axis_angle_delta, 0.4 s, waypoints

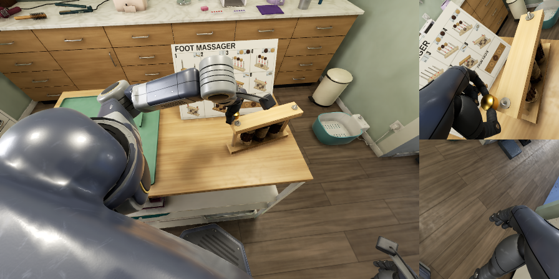R 276 -329 888, -17 12 -98, 80 -56 -21, 96, tips 15 -12 123, 21 106 124, 4 106 125, -13 107 122, -28 104 102. L 442 178 1041, 0 0 -100, -99 -12 0, 12, tips 17 -28 106, 17 -65 108, 6 -45 62, -10 -43 56, -22 -42 51. Base. Head 33 56. Camera 92 40 1445, 47 31 -83, 55 -83 0

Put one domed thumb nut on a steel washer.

right position: 0.0 0.0 0.0; rotation: 1.00 0.08 0.03 0.1
left position: 0.1 -1.4 -0.9; gripper: 0.0; thumb: 0.0 -0.5 -0.2; index: 0.1 0.7 -0.3; middle: 0.0 0.0 0.0; ring: 0.0 0.1 0.0; little: 0.0 0.0 0.0
base: 0.0 0.0 0.0
head: -0.1 0.0
